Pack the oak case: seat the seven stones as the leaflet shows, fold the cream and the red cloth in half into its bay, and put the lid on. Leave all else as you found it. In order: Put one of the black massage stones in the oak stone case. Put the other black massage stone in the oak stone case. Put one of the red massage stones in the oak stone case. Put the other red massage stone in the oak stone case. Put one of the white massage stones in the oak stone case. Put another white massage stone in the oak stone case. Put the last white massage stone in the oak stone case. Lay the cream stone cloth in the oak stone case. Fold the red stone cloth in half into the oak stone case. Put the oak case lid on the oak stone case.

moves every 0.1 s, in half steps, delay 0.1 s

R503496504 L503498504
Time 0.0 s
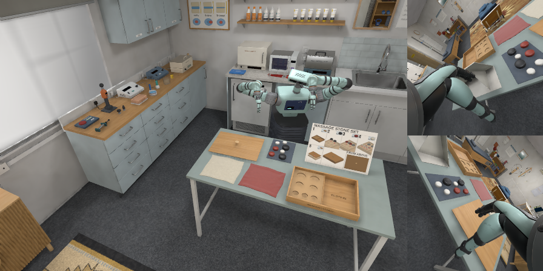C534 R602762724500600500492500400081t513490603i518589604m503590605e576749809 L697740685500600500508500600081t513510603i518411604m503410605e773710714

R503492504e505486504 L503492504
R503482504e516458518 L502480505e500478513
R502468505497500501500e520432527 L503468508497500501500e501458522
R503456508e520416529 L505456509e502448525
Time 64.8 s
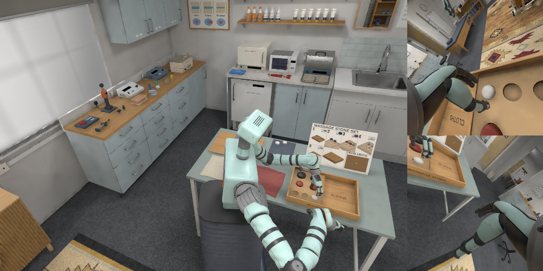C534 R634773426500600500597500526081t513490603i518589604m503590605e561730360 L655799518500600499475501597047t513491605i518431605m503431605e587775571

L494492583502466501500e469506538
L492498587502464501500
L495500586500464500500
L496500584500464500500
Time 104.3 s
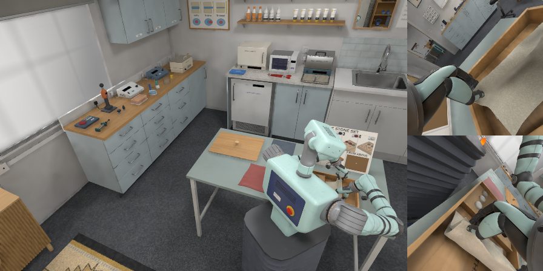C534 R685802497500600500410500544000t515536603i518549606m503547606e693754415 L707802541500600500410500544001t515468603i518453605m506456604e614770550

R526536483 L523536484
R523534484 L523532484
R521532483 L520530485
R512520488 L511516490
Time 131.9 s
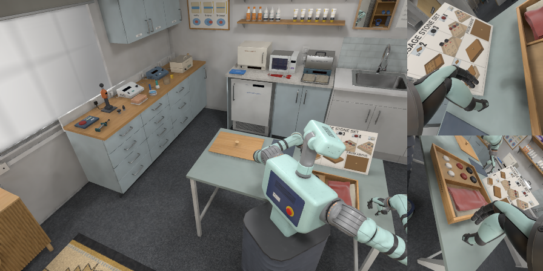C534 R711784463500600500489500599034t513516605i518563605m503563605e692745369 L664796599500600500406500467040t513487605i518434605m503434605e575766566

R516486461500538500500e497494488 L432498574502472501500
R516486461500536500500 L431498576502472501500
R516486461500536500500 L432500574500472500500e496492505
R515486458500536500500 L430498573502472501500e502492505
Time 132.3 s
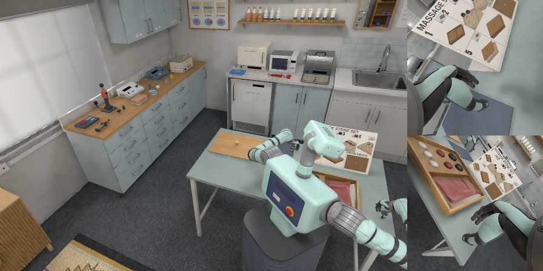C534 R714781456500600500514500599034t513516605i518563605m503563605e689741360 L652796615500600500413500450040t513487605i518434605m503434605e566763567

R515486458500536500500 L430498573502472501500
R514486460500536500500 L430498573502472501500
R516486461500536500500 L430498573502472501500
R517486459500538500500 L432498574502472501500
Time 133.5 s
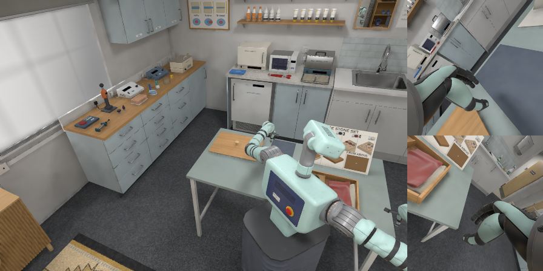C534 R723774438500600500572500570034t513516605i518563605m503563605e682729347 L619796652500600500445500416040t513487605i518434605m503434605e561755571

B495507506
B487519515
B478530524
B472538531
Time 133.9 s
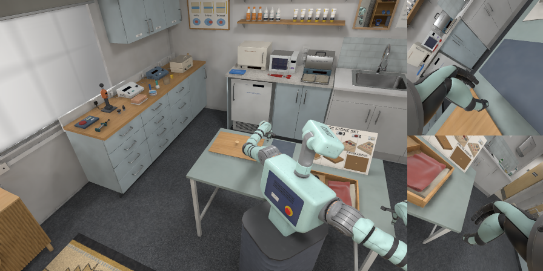C534 R719775444499600500569501572034t513516605i518563605m503563605e680729352 L609795656499600501448500415040t513487605i518434605m503434605e554755573

B468543535
B468544535
B471540532
L508492488 B477531526
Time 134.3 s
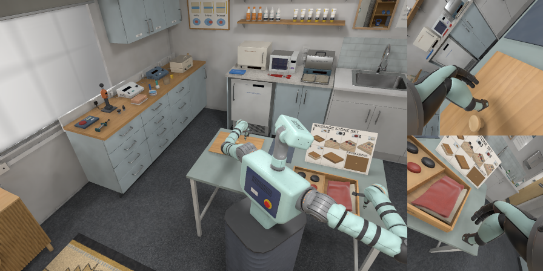C534 R695773470500600499561500579034t513516605i518563605m503563605e670729371 L564797668500600500457500410040t513487605i518434605m503434605e523755579

B486519516
B495507506
hold
hold
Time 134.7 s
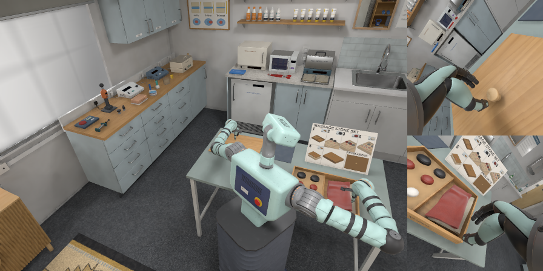C534 R688773477500600500558500581034t513516605i518563605m503563605e664729380 L549796670500600500460500408040t513487605i518434605m503434605e506755580

hold
hold
hold
hold
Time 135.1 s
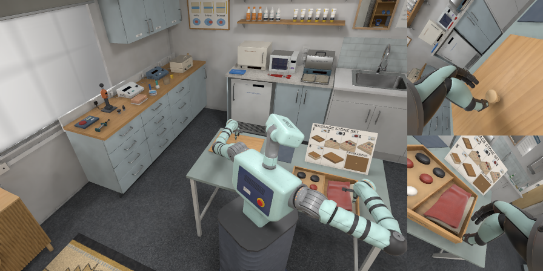C534 R688773477500600500558500581034t513516605i518563605m503563605e664729381 L549796670500600500460500408040t513487605i518434605m503434605e506755580

hold
hold
hold
R497500496 L502522492t500502500i500498500m500498500
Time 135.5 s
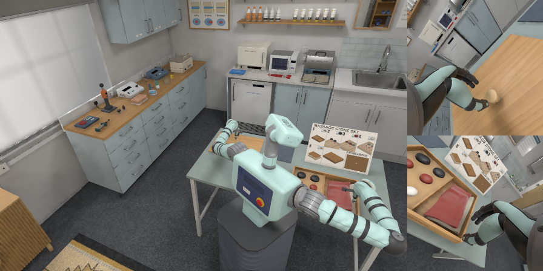C534 R689774477500600500558500581034t513516605i518563605m503563605e664729381 L550796670500600500460500408040t513487605i518434605m503434605e506755580

L502546492
L502548492
R501500494 L502542492
L502538490
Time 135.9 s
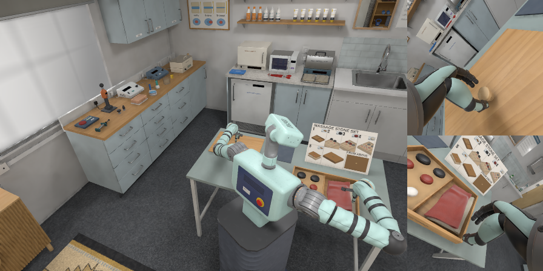C534 R688773477500600500558500581034t513516605i518563605m503563605e664729381 L550805670500600500460500408044t513489605i518433605m503432605e508758579

L500530491
L497518492
hold
L499496493
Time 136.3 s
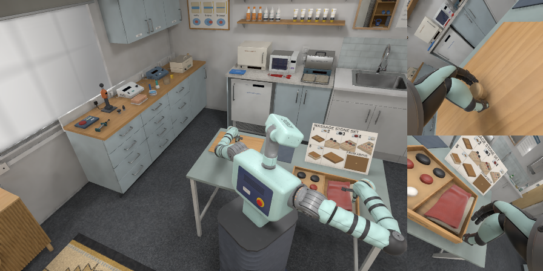C534 R688773477500600500558500581034t513516605i518563605m503563605e664729381 L550812670500600500460500408044t512489604i518433605m503432605e510760579

hold
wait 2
Lt501491500i501503501m500504501
hold
Lt501491500i501503501
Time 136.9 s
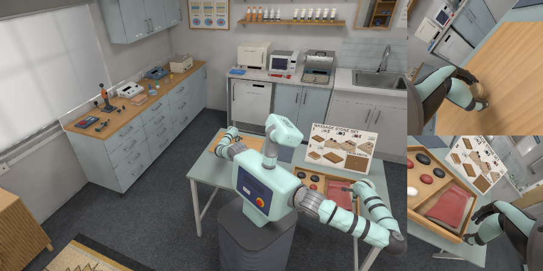C534 R688773477500600500558500581034t513516605i518563605m503563605e664729381 L551811670500600500460500408038t513485605i518434606m503434606e510760579

Lt501493500i500503501m499504501
Li500504501m500504501
Lt501496500i500505500m500505500
Lt501494499i500506499m500506499
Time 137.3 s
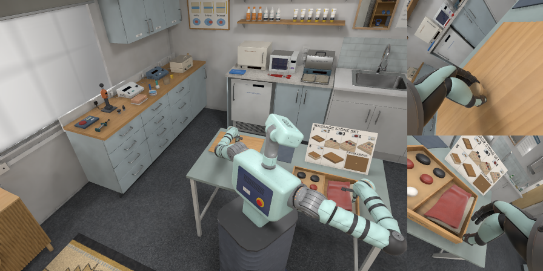C534 R688773477500600500558500581034t513516605i518563605m503563605e664729381 L550811670500600500460500408028t514478605i519437607m503438607e510760579

Lt500493499i500507499m500506499
Lm500505499
Lt500493499m500505500
Lt499493499i499504500m500505500
Lt499494499m501506499
hold
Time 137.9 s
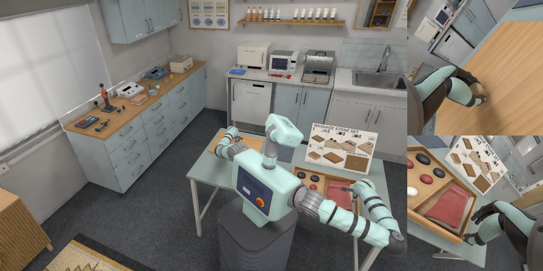C534 R688773477500600500558500581034t513516605i518563605m503563605e664729381 L551811670500600500460500408022t514477605i519442607m503444607e511760579

Lt499495499
L499488493
L499472493
L499458493
L500452491
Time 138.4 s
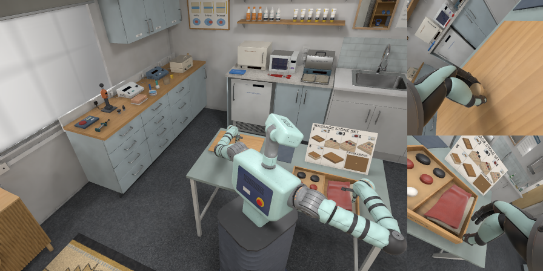C534 R688773477500600500558500581034t513516605i518563605m503563605e664729381 L551809670500600500460500408022t513479605i518442607m504445607e510760579

L499440493
L498428495
L504428486
L515434472
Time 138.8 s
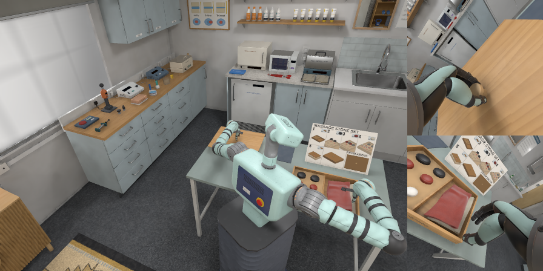C534 R688773477500600500558500581034t513516605i518563605m503563605e664729380 L551796670500600500460500408022t513479605i518443607m504445607e507756580

L526452453
L539474435
L549490424498502499500
L552496421
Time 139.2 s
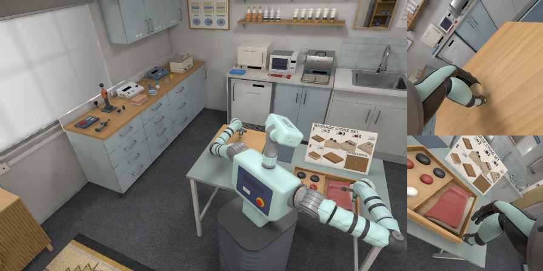C534 R688773477500600500558500581034t513516605i518563605m503563605e664729381 L558789659500600501460501408022t513479605i518443607m504445607e502755578

L552496421
L552496421
L552496421e529528494
L555498420e533528496
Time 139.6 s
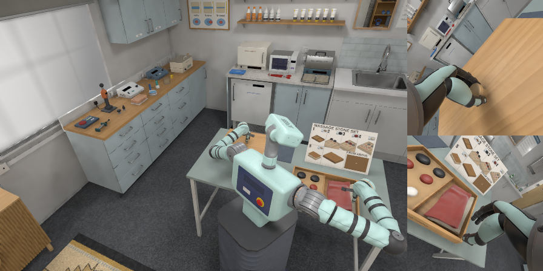C534 R688773477500600500558500581034t513516605i518563605m503563605e664729381 L569789643500600501460500408022t513479605i518443607m504445607e501759575

L556496422
L556496422498502499500
L556496422
L556494422
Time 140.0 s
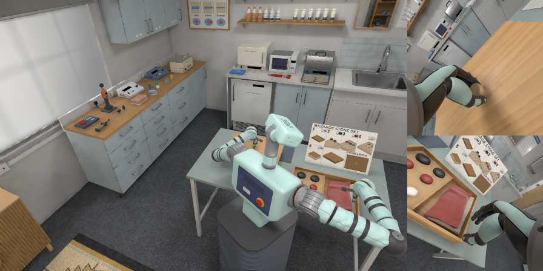C534 R688773477500600500558500581034t513516605i518563605m503563605e664729381 L580789629500600500460500409022t513479605i518443607m504445607e505765573

L556496422
L557496425
L557494425500502500500
L557494425
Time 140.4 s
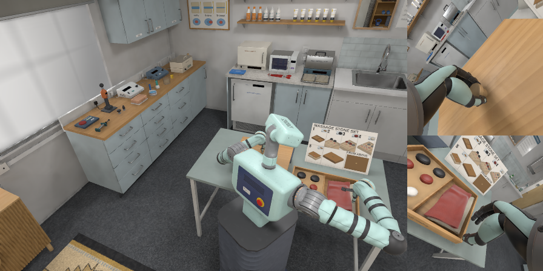C534 R688773477500600500558500581034t513516605i518563605m503563605e664729381 L594789612500600500459500409022t513479605i518443607m504445607e514770572

L557494425
L559494426
L559496426
L559496426
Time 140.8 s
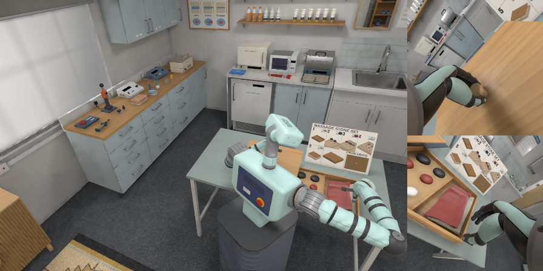C534 R688773477500600500558500581034t513516605i518563605m503563605e664729381 L607789596500600500459500409022t513479605i518443607m504445607e527776568

L558496428498502499500
L560494429
L560494429
L561494427
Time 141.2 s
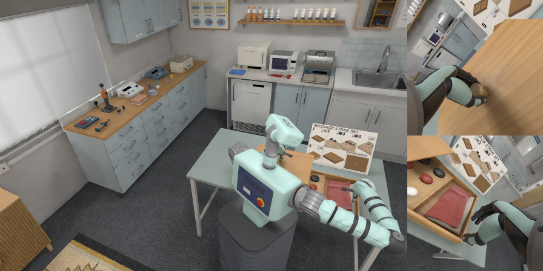C534 R688773477500600500558500581034t513516605i518563605m503563605e664729381 L620789582501600500458500409022t513479605i518443607m504445607e543781560

L560496429500502500500
L560496429e560490484
L562496429e559484488
L563494432e559482483
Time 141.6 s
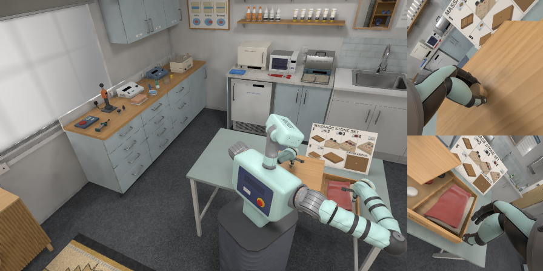C534 R688774477500600500558500581034t513516605i518563605m503563605e664729381 L634789567500600500458500409022t513479605i518443607m504445607e558783551

L563494432e558478485
L561496431e555476486
L561496431500502500500e555472486
L562494434e556466489
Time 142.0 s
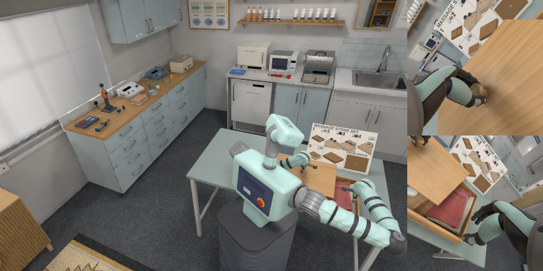C534 R688773477500600500558500581034t513516605i518563605m503563605e664729381 L648789553500600500457500410022t513479605i518443607m504445607e571780543

L564494435e557462491
L564496435e557454500
L564496435e559440515
L565494436501502498500e565426522
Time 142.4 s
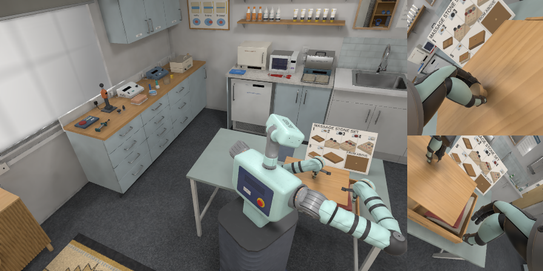C534 R688773477500600500558500581034t513516605i518563605m503563605e664729381 L663789539499600500457500410022t513479605i518443607m504445607e584773536

L554502446e556428522
L535516463e537444520
L518518480e520464518
Le509482518
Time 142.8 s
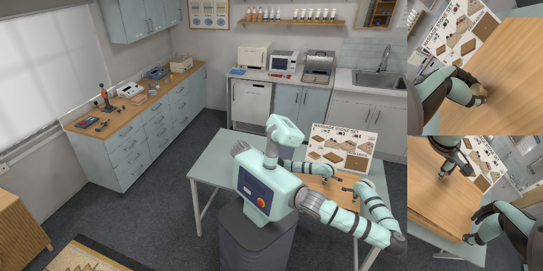C534 R689773477500600500558500581034t513516605i518563605m503563605e664729381 L674792529500600501456501410023t513479605i518443607m504445607e595760537

hold
L497494496498500499500
L497496496
hold
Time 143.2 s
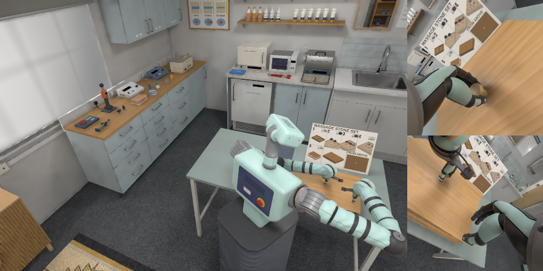C534 R688773477500600500558500581034t513516605i518563605m503563605e664729381 L674793529500600500456500410023t513479605i518443607m504445607e596758537

hold
L499500497500498500500
L498504499500496500500e507484514
L498506499502494501500e508482517
